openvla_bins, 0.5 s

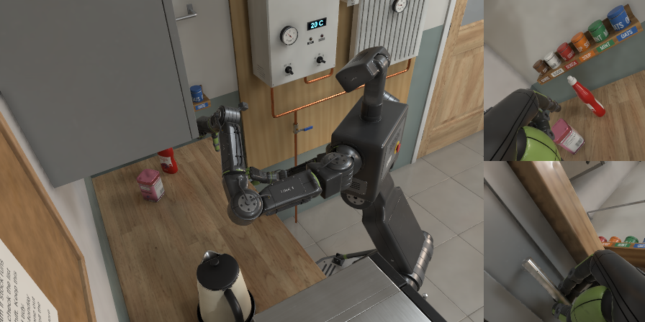R -13 109 1799, -89 37 26, -44 -57 -69, 0, tips 15 38 124, 21 52 124, 4 56 125, -13 55 121, -28 52 110. L -132 -77 1370, -11 65 75, 74 56 -38, 72, tips 15 13 123, 15 -106 124, 6 -44 74, -10 -40 66, -22 -39 59. Base. Camera 2002, -9 -78 -62

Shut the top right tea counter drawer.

124 130 126 128 128 128 0 128 128 128 128 128 128 128 128 128 128 128 128 128 128 128 128 128 128 128 128 128 191 128 128 128 128 128 128 128 128 128 128 128 128 128 128 128 128 128 128
